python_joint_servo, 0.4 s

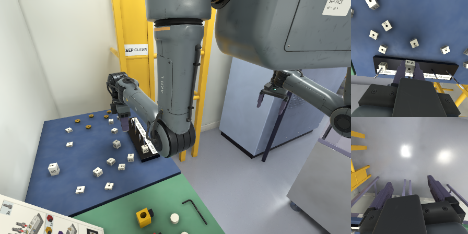R joints -20 8 5 125 32 -108 27, 300 -341 160, 0 0 -100, -87 -50 0, 94. L joints -6 -1 19 107 5 -100 73, 372 374 111, 1 0 -100, 99 13 1, 23. Torso joints 632. Base. Camera -308 348 538, 83 -26 -50, -28 -96 3
right.servo_j([-0.343, 0.145, 0.090, 2.178, 0.561, -1.891, 0.474])
right.gripper.move(0.094)
left.servo_j([-0.112, -0.022, 0.334, 1.869, 0.094, -1.745, 1.277])
left.gripper.move(0.023)
torso.move(0.632)
base.move(0.000, 0.000, 0.000)

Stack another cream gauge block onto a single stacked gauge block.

right.servo_j([-0.343, 0.145, 0.089, 2.178, 0.561, -1.890, 0.474])
left.servo_j([-0.320, -0.046, 0.214, 2.117, 0.128, -1.796, 1.406])
left.gripper.move(0.000)
